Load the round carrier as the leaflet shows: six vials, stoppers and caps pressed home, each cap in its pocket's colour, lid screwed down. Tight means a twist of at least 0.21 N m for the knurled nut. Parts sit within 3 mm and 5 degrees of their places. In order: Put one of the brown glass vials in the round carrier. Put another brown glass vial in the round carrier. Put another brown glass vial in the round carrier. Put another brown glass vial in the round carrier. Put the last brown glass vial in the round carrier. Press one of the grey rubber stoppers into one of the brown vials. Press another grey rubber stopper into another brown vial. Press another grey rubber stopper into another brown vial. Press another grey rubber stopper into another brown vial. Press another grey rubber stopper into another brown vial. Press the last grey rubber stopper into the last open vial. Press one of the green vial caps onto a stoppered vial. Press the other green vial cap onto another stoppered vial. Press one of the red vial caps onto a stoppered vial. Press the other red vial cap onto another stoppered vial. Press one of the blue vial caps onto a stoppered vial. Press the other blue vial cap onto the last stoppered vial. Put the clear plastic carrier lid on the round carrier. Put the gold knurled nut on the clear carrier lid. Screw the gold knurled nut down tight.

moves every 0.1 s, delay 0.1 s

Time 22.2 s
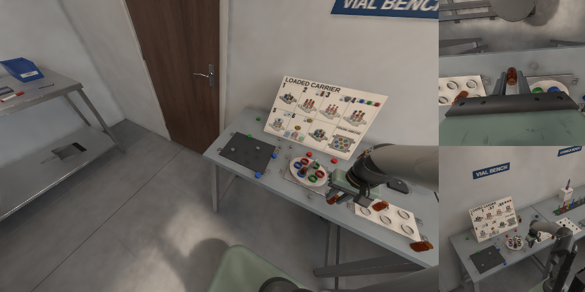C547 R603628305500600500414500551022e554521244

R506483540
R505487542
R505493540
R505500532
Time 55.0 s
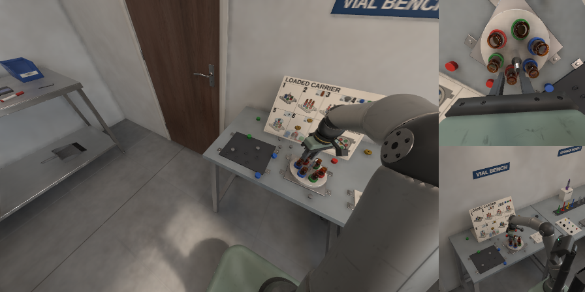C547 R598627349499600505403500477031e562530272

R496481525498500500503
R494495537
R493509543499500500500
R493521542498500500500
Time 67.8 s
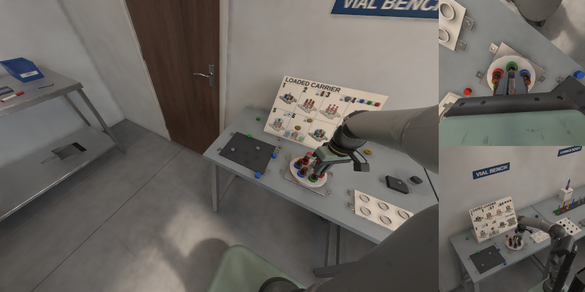C547 R597621327500600500401500490007e557524256

hold
R500501500
R500503500
R500505500
R500507500
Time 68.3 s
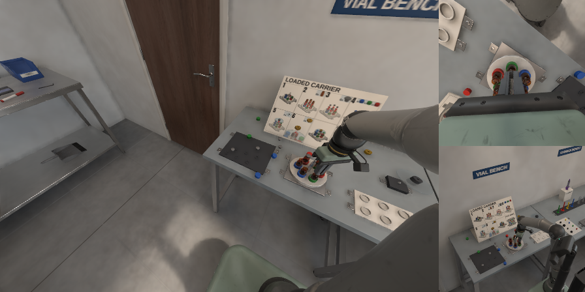C547 R597622327500600500401500490007e557524256

R499507500
hold
hold
R499494500
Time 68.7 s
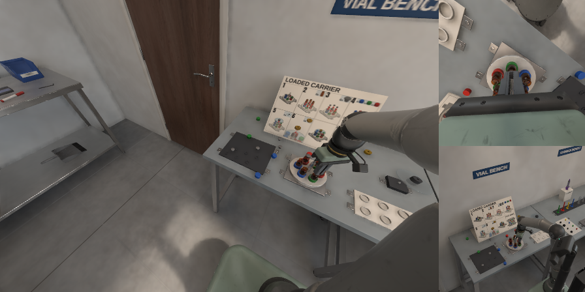C547 R597622327500600500401500490007e558524256

R498481502
R493469507
R485466514500500500528
R474474525
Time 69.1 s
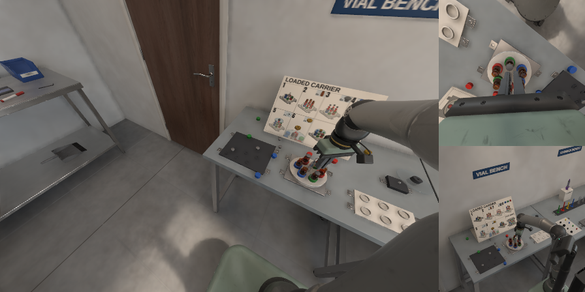C547 R595612329500600500401500490007e556523254

R466487533
R462502537e494506523
R461513536
R462520536
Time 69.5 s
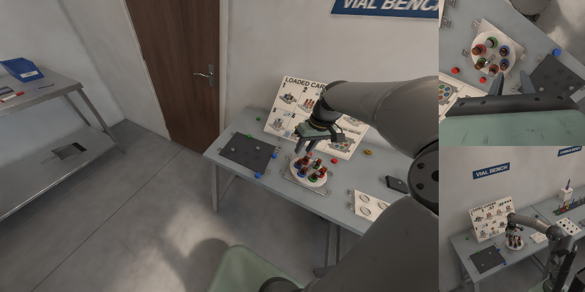C547 R579609344500600500401500490035e554525260

R464523535
R464526534
R465528532
R468528531
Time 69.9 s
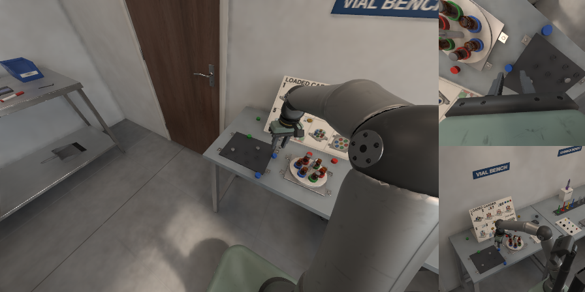C547 R563619360500600499401500490035e552530274

R470526529
R475523524
R481518518
R490509510
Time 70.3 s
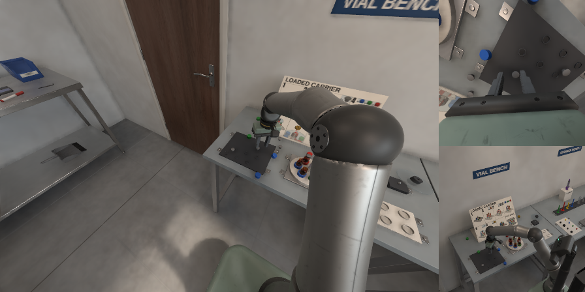C547 R551631372500600499401500490035e549537287

hold
R500500499
hold
R500501500
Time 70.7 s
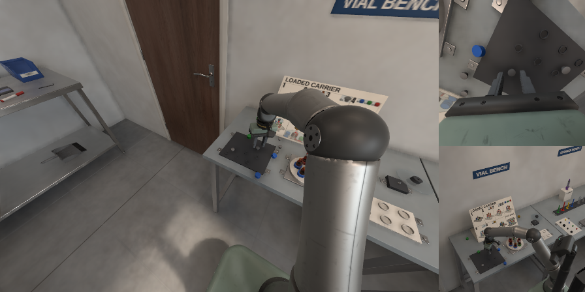C547 R549632373500600500401500490035e548539289

R500507500
R500513500
R500510500
hold
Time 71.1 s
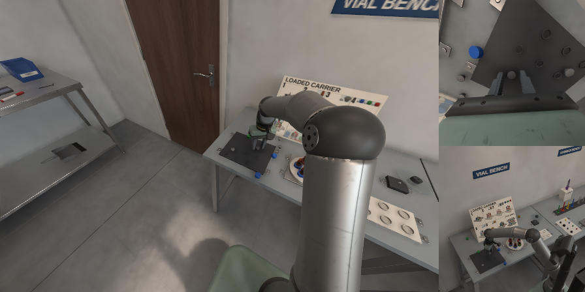C547 R549636373500600500401500490035e548540290

hold
R500499500500500500475
hold
R500500500
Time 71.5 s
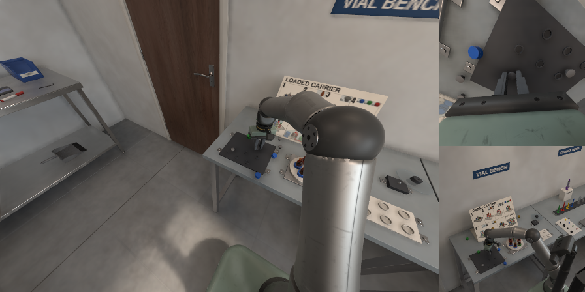C547 R549636373500600500401500490017e548540291

hold
R501498500500500500492
R503490498
R506480495
R515476488
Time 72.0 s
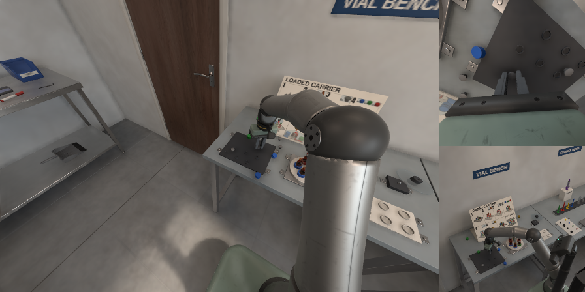C547 R550632372500600500401500490017e548539290

R525476482
R533477475
R537478472
R539481471
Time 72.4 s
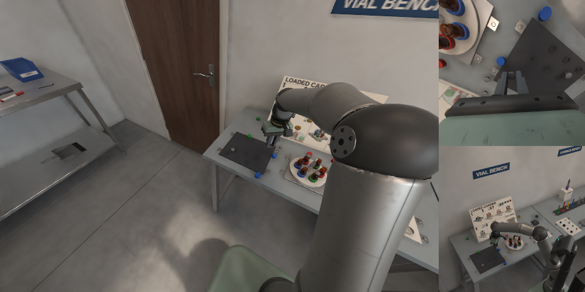C547 R562622363500600500401500489017e551533280

R540484471
R539487471
R537492473
R531499477
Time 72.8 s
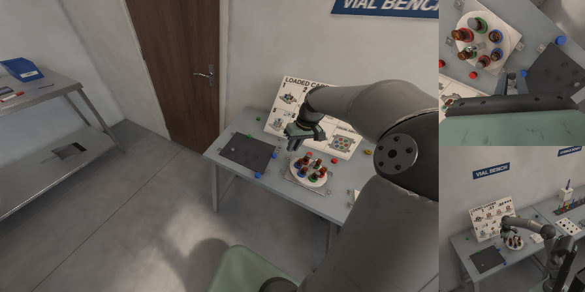C547 R580615350500600500401500490017e555528269

R523504483
R512503491
R504501497
hold
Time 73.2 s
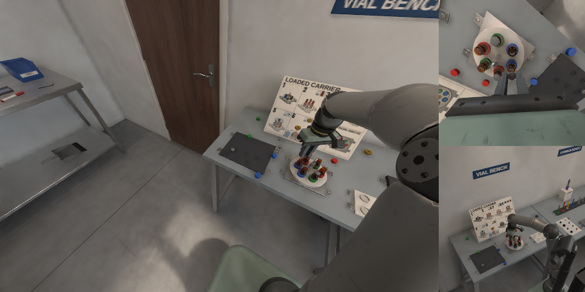C547 R588616344500600500401500490017e557527265

hold
R500505500
R500510500
R500511500
R500509500
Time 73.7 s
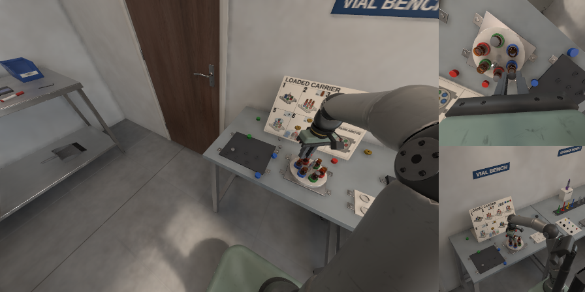C547 R588618344500600500401500490017e557527265

R500507500
R500506500
R500506500
R500505500
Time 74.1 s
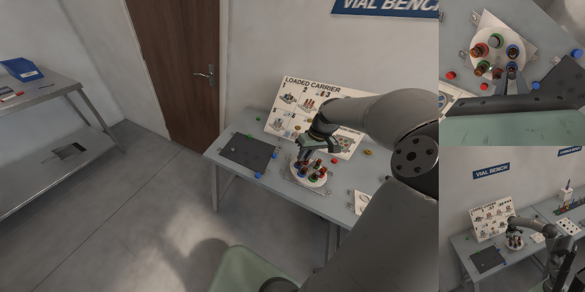C547 R588622344500600500401500490017e558527266

R500503500
hold
hold
R500501500500500500514
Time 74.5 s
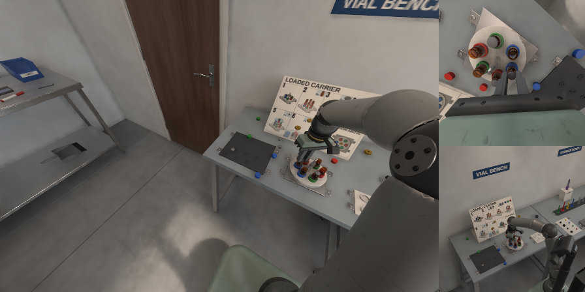C547 R588623344500600500401500490017e558527267

R500501500500500500509
hold
hold
R500498500
R500494500
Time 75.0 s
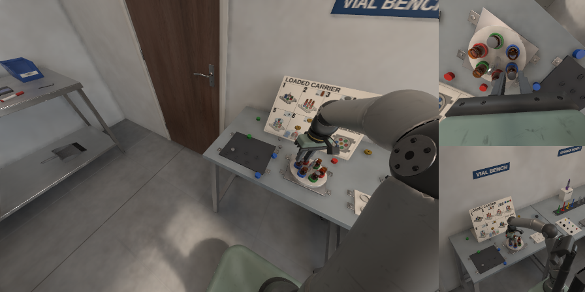C547 R588623344500600500401500490026e558528267

R500493500500500500482
R500496500
hold
hold
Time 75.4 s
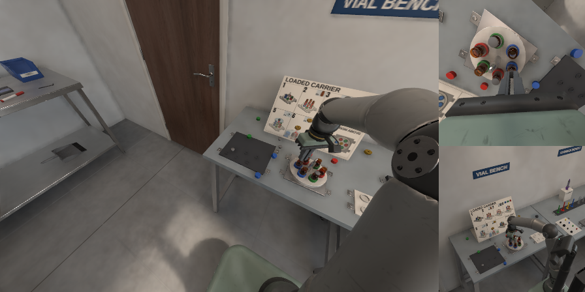C547 R588621344500600500401500490007e558527266

R500501500
R500503500
R500505500
R500507500
R500507500
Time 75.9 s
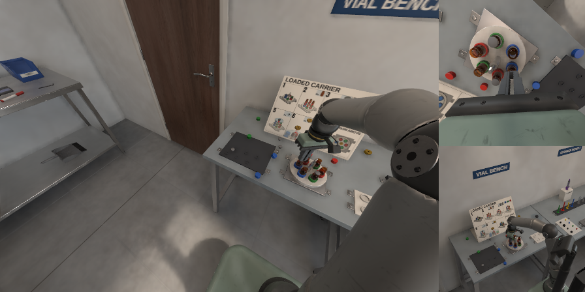C547 R588622344500600500401500490007e558527267

R500507500
hold
hold
R499495501
R499486505500501500500
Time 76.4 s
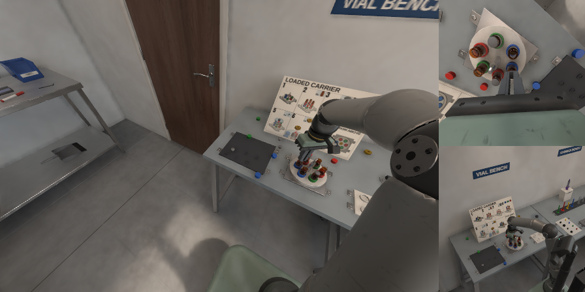C547 R588622344500600500401500490007e558527267

R498485519500504500500
R496494535500508500528
R495506546500510500500
R495512549500511500500
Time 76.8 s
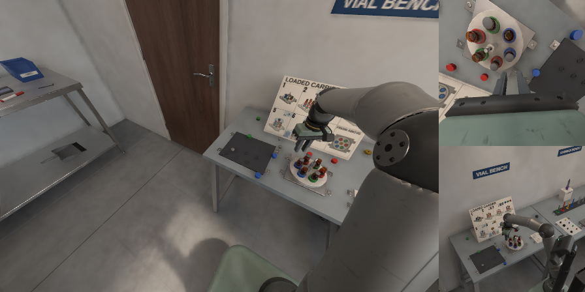C547 R587618355500600500400500498034e558530272

R495517550500511500500
R494520549501511500500e499530542
R494521546501511500500e498532540
R495521542501510500500
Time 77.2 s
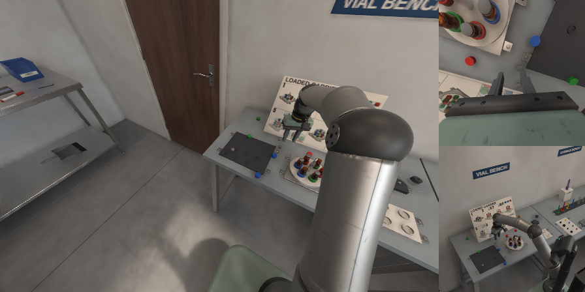C547 R585625377500600499401500515035e560542291

R497520534501509500500
R497516526501508500500
R499509514501505500500
hold
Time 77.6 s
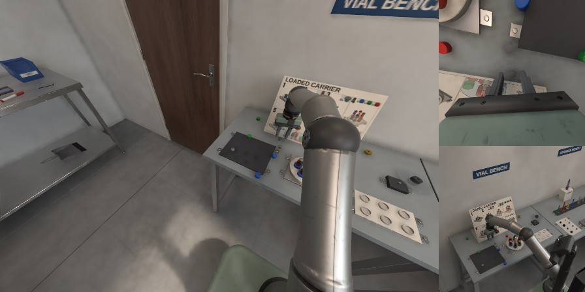C547 R583633391500600500404500528035e560555305

hold
hold
R500507500
R500513501
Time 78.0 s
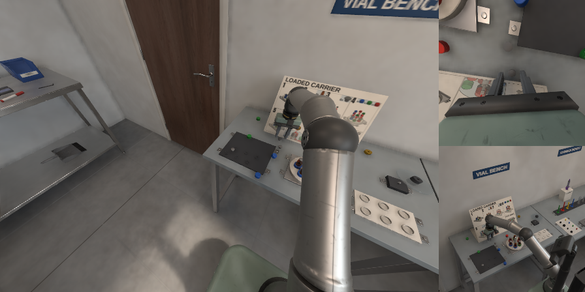C547 R583634391500600501404500529035e560556305

R500510501
hold
hold
hold
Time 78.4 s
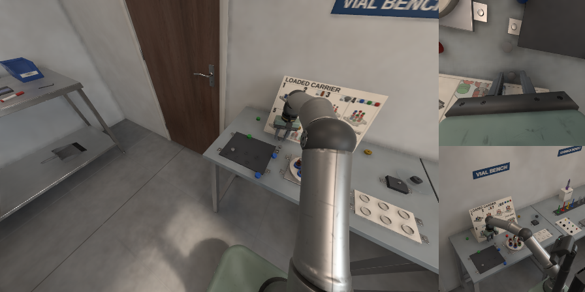C547 R583637391500600500404500529035e560557306

R500500500499500500475
hold
hold
hold
R501499500
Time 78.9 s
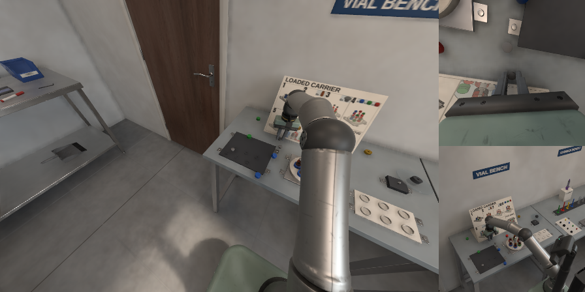C547 R583637391500600500404500529017e560558307

R501491498500500500492
R503481494
R508477485
R513478475500500500500
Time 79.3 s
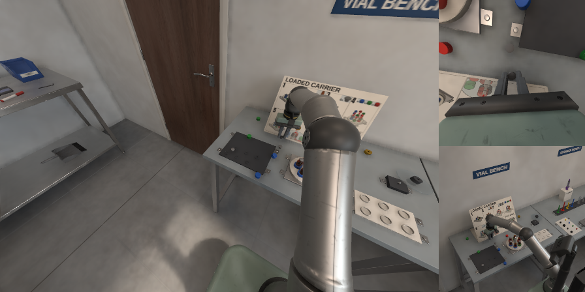C547 R584632389500600500404500529017e560555305

R517478467
R518479463
R519481461
R520482460
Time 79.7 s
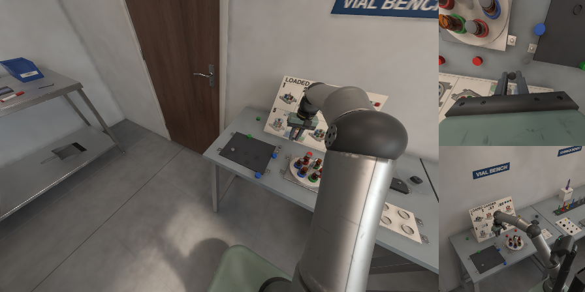C547 R592622374500600500404500529017e561544293

R521484460
R520487460
R520490460
R519494463
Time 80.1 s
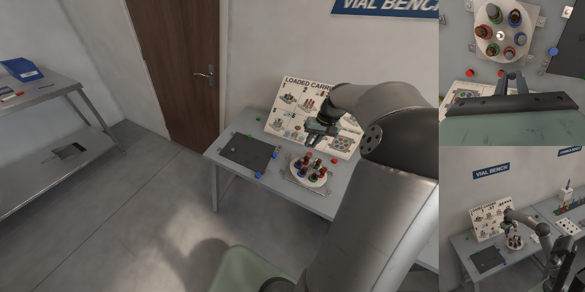C547 R601616356500600500404500528017e562534279

R516500469
R512504477
R506503488
R502501496
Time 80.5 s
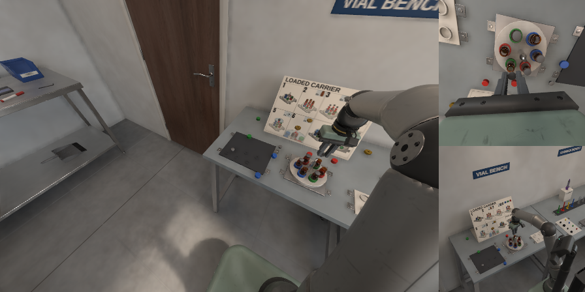C547 R607616344500600500404500529017e563530270

hold
hold
R500505500
R499510500
R499510500
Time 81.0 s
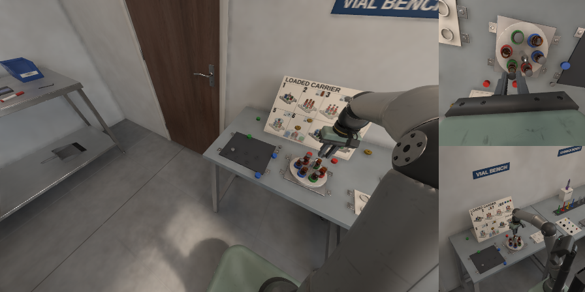C547 R607617343500600500404500529017e563529270

R500508500
R500507500
R500507500
R500506500
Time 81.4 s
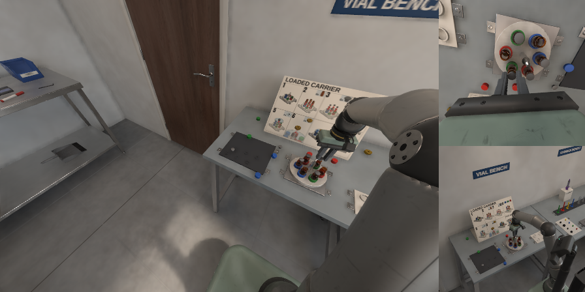C547 R607621343500600500404500529017e563530271

R500505500
hold
hold
hold
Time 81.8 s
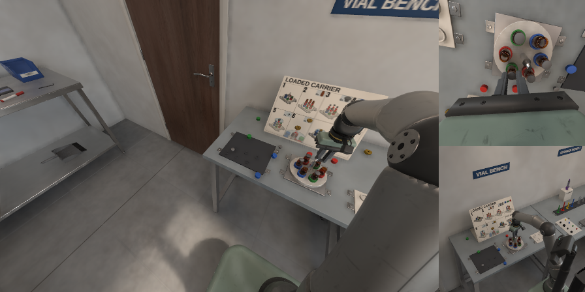C547 R607623343500600500404500529017e563530271

R500500500500500500514
R500500500500500500509
hold
R500496501
